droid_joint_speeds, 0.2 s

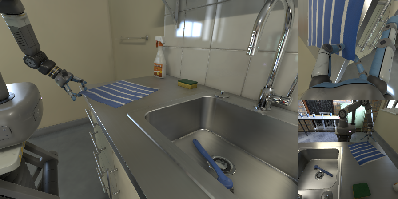R joints -74 55 103 -67 50 -21, 276 318 915, 67 -22 -71, -61 37 -70, 30, tips 0 -21 123, 95 0 110, 0 23 123, -96 0 108. Torso joints 312. Camera 198 -447 1150, 49 79 -38, 85 -53 0

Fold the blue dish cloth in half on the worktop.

[-0.03, -0.03, 0.00, 0.04, 0.02, -0.03, 0.83, 0.000, 0.014, 0.000, 0.000, 0.000, 0.000, 0.000, -0.012, 0.000, 0.000, 0.000, 0.000, 0.000]
